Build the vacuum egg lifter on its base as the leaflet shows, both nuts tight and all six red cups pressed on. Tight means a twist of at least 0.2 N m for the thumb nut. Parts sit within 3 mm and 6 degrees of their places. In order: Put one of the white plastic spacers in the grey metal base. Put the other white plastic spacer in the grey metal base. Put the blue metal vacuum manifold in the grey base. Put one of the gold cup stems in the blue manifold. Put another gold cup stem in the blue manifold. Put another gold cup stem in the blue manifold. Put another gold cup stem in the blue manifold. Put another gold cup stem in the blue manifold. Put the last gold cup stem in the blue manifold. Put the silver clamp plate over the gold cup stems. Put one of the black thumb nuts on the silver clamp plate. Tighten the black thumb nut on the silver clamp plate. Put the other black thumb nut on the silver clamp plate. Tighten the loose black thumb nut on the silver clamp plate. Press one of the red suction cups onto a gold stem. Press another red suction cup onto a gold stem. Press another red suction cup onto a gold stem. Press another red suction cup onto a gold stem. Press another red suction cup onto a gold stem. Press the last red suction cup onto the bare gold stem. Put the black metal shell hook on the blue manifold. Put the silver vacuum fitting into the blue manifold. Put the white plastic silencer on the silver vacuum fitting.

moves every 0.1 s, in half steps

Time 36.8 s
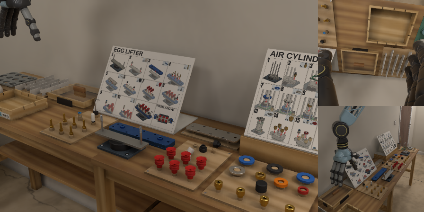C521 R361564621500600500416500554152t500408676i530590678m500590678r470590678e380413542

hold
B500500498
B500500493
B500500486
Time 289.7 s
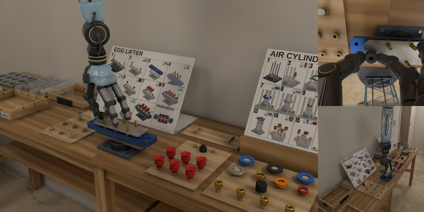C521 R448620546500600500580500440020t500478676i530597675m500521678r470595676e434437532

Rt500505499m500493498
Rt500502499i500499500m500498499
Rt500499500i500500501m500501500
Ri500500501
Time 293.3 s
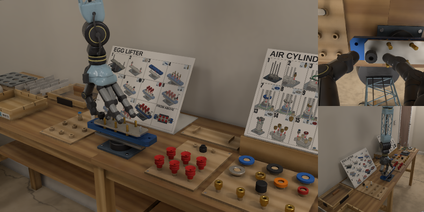C521 R448620546500600500579500439048t500464676i530622659m500535678r470620661e433437533

R500500500500508500500t500499500
R500500500500508500500r500505496
R500500500500508500500
Rr500503497
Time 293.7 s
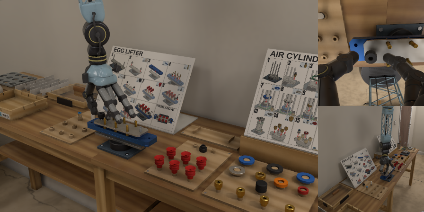C521 R449620546500600500575500434049t500463676i530624657m500535678r470624658e433437533

hold
hold
hold
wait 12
R500500500500488500500
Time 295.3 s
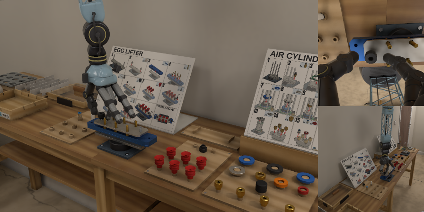C521 R449620546500600500575500434049t500463676i530625657m500535678r470625657e433437533

R500500500500468500500
R500500500500454500500
R500500500500450500500
R500500500500450500500
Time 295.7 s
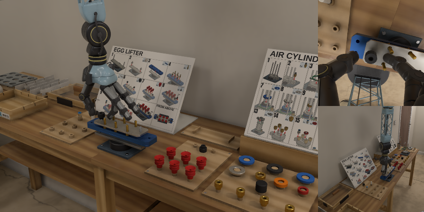C521 R449620546500600499593500463049t500463676i530625657m500535678r470625657e434437532

R500498500500450500500
R500498500500450500500
R501500501500450500500
R501500507503450500500
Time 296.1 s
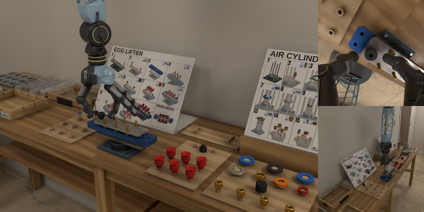C521 R448620545500600499600500498045t500463676i530625657m500531677r470625657e436437531

R500500506500518500500m500501500
hold
Rm500506501
Rm500506501
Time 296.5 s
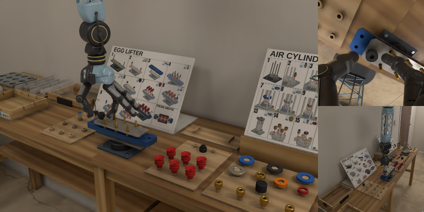C521 R448620545500600499599500486045t500463676i530625657m500531677r470625657e435437532

Rm500507501
R501502499500502500500t500497500m500511501
R501502499500506500500t500493500m500516501
R503502500500508500500t500490500m500520501
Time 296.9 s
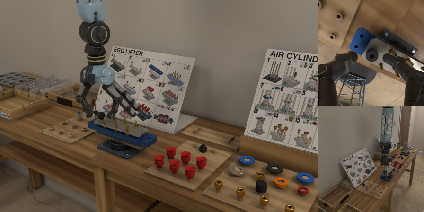C521 R448620545500600499599500483053t500459676i530625657m500536677r470625657e435437532

R504500502500508500500t500490500m500524500
R504500502501508501500m500522500
R500500500501508501500
R500500500500510500500m500499500
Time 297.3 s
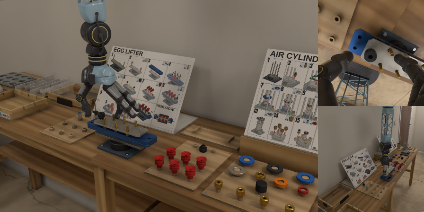C521 R449620545500600499597500477084t500451676i530625657m500559678r470625657e436437531

R500500500500510500500m500491500
R500500500500508500500m500490500
R501500499500506500500m500493500
hold
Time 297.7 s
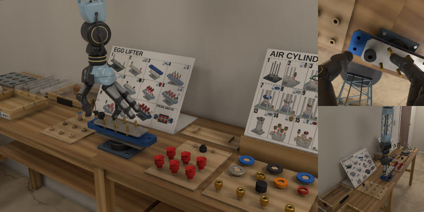C521 R449620545500600499596500472075t500451675i530625657m500549678r470625657e436437532

R497500500
hold
hold
hold
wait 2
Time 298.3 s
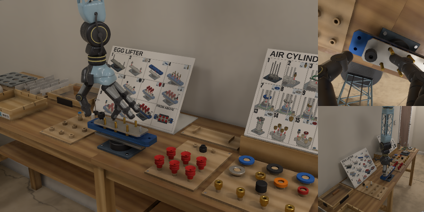C521 R448620545500600499596500472074t500451675i530625657m500549678r470625657e435437532

hold
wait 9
R501500501500488500500
R501500501500466500500
R501500501500450500500
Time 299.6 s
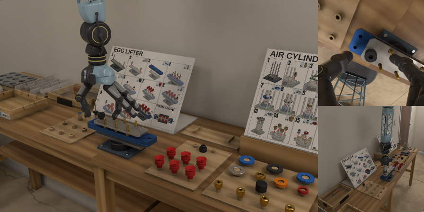C521 R449620545500600499599500488075t500451675i530625657m500549678r470625657e436437532

R501500504500444500500m500498500
R500498511501442501500m500497501
R495500510501442501500
R497500503500446500500m500495500
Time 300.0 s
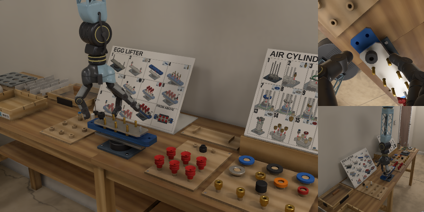C521 R448620546500600499596500529073t500451676i530625657m500547678r470625657e437437531

R500500500500464500500m500499500
hold
R499500501m500501500
hold
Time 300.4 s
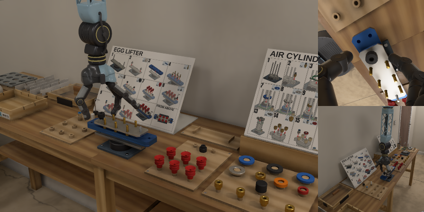C521 R448620546500600499592500539073t500451676i530625657m500547678r470625657e438437531

R500498500
R503500500
hold
hold
hold
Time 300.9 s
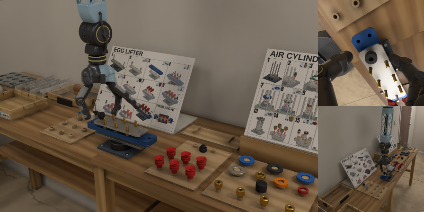C521 R448620546500600499592500539073t500451676i530625657m500547678r470625657e438437531

Rt500503500m500497500
Rt500505500m500495500
Rm500495500
Rt500505500m500495500
Rt500505500m500495500
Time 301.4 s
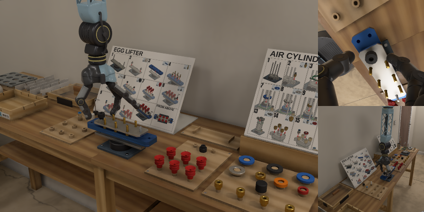C521 R448620546500600499592500539063t500455676i530625657m500542678r470625657e438437531

Rt500505500m500495500
Rt500505500m500495500
Rt500505500m500495500
Rt500505500m500495500
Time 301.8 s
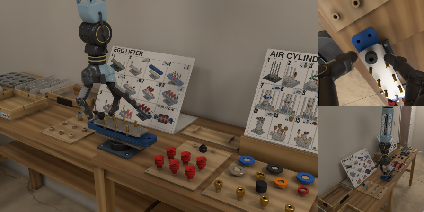C521 R448620546500600499592500539052t500461676i530625657m500536678r470625657e438437531

Rt500505500m500494500
Rt500505500m500494500
Rt500505500m500494500
Rt500505500m500494500
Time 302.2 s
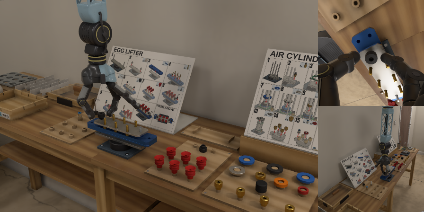C521 R448620546500600499592500539040t500466676i530625657m500529678r470625657e438437531

Rt500505500m500494500
Rt500505500m500494500
Rt500505500m500494500
Rt500504500m500494500
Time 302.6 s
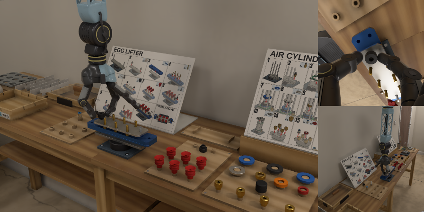C521 R448620546500600499592500539027t500472676i530625657m500522678r470625657e438437531

Rt500504500m500499499
Rt500504500m500500499
Rt500504500
Rt500504500
Rt500501500m500498499
Rt500503499i500497502m500493498r500497503
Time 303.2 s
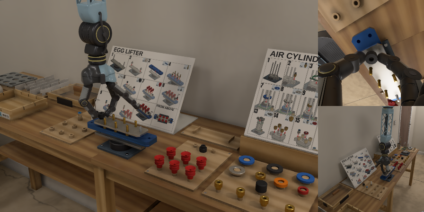C521 R448620546500600499592500539022t500477676i530624657m500523678r470625657e438437531

Rt500504498i500493506m500490497r500493506
Ri500493506r500493506
Rt500505498i500492506m500491497r500492506
Ri500492506r500492506
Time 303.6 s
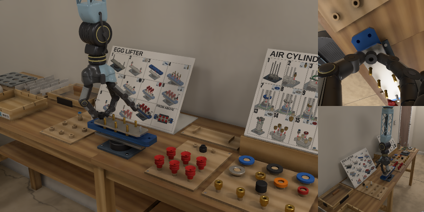C521 R448620546500600499592500539020t500477675i530615665m500521678r470616664e438437531

Ri500492506r500492506
Ri500492505r500492505
Ri500492505r500492505
Ri500493504r500492505
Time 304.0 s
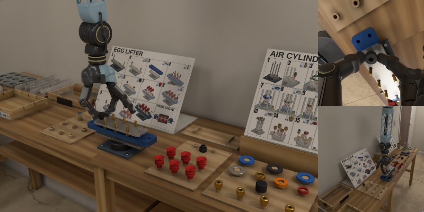C521 R448620546500600499592500539020t500477675i530605671m500521678r470606671e438437531

Ri500492504r500492505
hold
Ri500495503r500497501
Ri500495502
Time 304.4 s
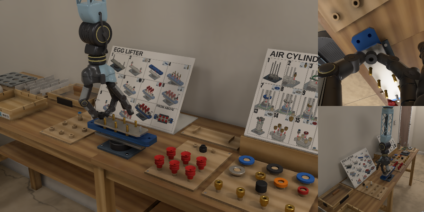C521 R448620546500600499592500539020t500477675i530598675m500521678r470599675e438437531

Rr500499500
Rr500497501
Rr500496502
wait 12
R500498500500504500500
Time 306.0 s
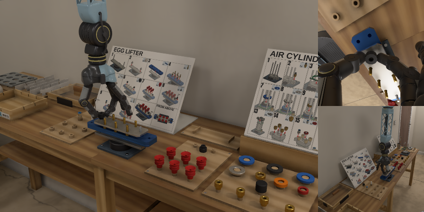C521 R448620546500600499592500539020t500477675i530595676m500521678r470595676e438437531

R500498500500512500500
R500498500500518500500
R500498500500522500500
R500498500500522500500
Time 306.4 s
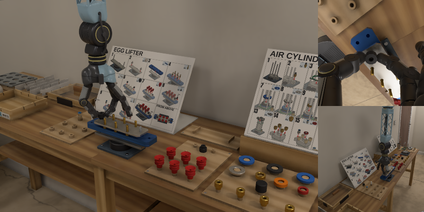C521 R448620546500600499596500528020t500477675i530595676m500521678r470595676e437437531

R500498500500522500500
R500498500500522500500
R500500500500522500500
R500500500500522500500
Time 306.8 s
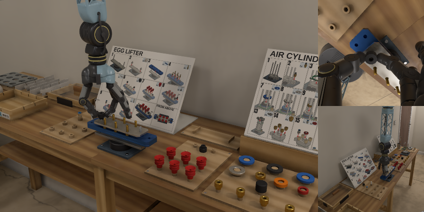C521 R448620546500600499599500512020t500477675i530595676m500521678r470595676e436437531

R500498500500492500500
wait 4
R500500500t500503499m500495498
Rt500501500m500499500
Rt500499500m500501500
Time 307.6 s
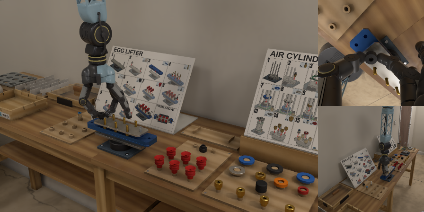C521 R448620546500600499599500515021t500477676i530595676m500522678r470595676e436437531

hold
Rt500499500m500501500
Rt500498500m500501500
Rt500495500m500505500
Rt500491500i500514493m500508500r500514492
Rt500489500i500520489m500510500r500520488
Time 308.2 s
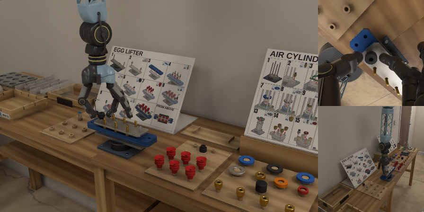C521 R448620546500600499599500515035t500470676i530602673m500529678r470602673e436437531

Rt500488500i500520488m500511500r500520487
Rt500488500i500516489m500512500r500514490
Rt500488500i500511492m500513500r500510493
Rt500489500m500512500r500507495
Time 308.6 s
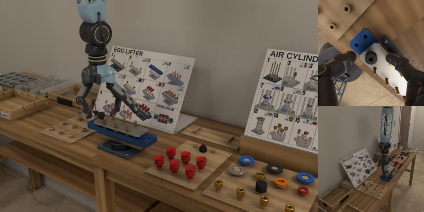C521 R448620546500600499599500515063t500456676i530623659m500543678r470622659e436437531

Ri500503497m500510500r500504497
Ri500502498m500507500
Ri500503497m500503500r500501499
Ri500504496m500499500
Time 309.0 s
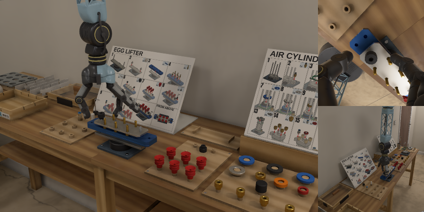C521 R448620546500600499599500515076t500451676i530622660m500550678r470624658e436437531

Rm500497500
Ri500504496
Rr500502498
hold
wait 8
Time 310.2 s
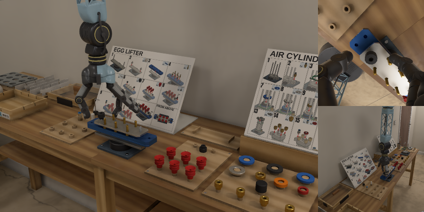C521 R448620546500600499599500515074t500451676i530622660m500548678r470623659e436437531

R500500500500492500500
R500500500500474500500
R501500499500462500500
R500498497500466500500
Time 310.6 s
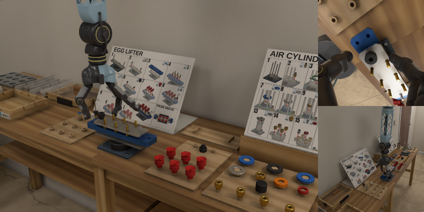C521 R449620546500600499594500534074t500451676i530622660m500548678r470623659e437437531

R500498497500482500500
R500500500
hold
hold
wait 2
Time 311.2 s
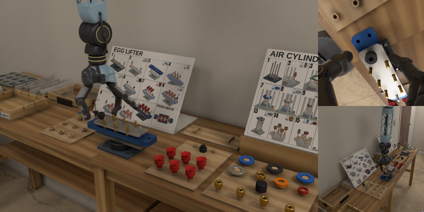C521 R448620546500600499592500539074t500451676i530622660m500548678r470623659e437437531

hold
Rt500503500i500503497m500497500r500502498
Rt500505500m500495500
Rt500505500m500495500
Rt500505500m500495500
Rt500505500m500495500
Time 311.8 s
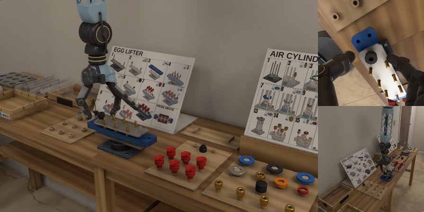C521 R448620546500600499592500539063t500456676i530621660m500542678r470622659e437437531

Rt500505500m500495500
Rt500505500m500495500
Rt500505500m500495500
Rt500505500m500495500
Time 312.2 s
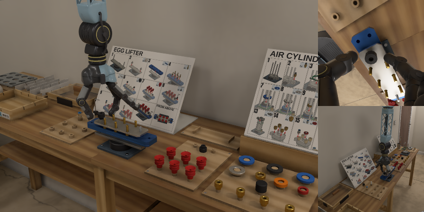C521 R448620546500600499592500539051t500461676i530621660m500536678r470622659e437437531

Rt500505500m500495500
Rt500505500m500495500
Rt500505500m500495500
Rt500505500m500495500
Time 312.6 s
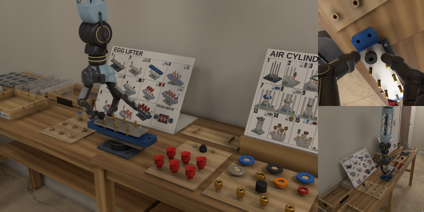C521 R448620546500600499592500539040t500467676i530621660m500530678r470622659e437437531

Rt500505500m500495500
Rt500505500m500495500
Rt500505500m500495500
Rt500505500m500495500
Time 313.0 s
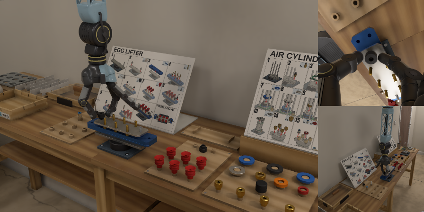C521 R448620546500600499592500539028t500473676i530621660m500524678r470622659e437437531

Rt500505500m500495500
Rt500505500m500495500
Rt500505500m500500499
Rt500504498i500503497m500493497r500502498
Rt500508497i500499500m500485495r500498501
